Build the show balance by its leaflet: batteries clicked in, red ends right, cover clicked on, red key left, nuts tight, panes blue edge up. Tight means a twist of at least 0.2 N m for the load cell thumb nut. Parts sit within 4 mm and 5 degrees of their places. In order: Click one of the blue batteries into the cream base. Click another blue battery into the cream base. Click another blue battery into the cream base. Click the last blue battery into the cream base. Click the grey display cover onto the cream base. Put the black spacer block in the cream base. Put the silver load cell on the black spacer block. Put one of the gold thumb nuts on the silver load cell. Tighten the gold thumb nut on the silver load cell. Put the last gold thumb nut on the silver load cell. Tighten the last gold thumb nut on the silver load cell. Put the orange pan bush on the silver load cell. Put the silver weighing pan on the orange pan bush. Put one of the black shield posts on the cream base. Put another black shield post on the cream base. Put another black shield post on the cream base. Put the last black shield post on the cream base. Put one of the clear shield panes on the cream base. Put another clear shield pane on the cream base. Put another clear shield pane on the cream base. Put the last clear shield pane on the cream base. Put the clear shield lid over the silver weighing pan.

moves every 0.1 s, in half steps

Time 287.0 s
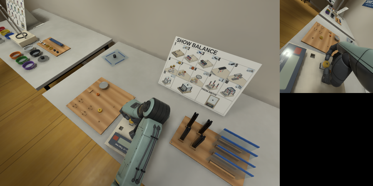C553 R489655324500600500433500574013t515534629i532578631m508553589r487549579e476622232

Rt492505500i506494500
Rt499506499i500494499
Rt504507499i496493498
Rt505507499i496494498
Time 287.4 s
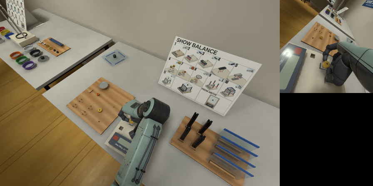C553 R489655324500600500433500574003t509540628i537571631m508553589r487549579e476622232

Rt505503500
Ri496497498
Rt505501499i495498498
Rt506500499i494498498
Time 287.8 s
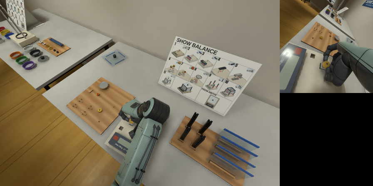C553 R489655324500600500433500574003t512541629i534572631m508553589r487549579e476622232

Rt507500499i494498498
Rt508501499i494497498
Rt508502498i495497498
Rt508503498i496496498
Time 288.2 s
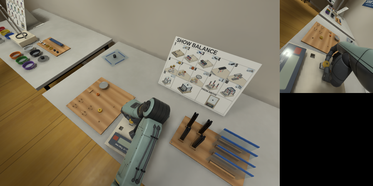C553 R489655324500600500433500574008t518537629i527574631m508553589r487549579e476622232

Ri498496498
Rt503498500i499502500
Rt501496500i500505500
Rt499497500i501505500
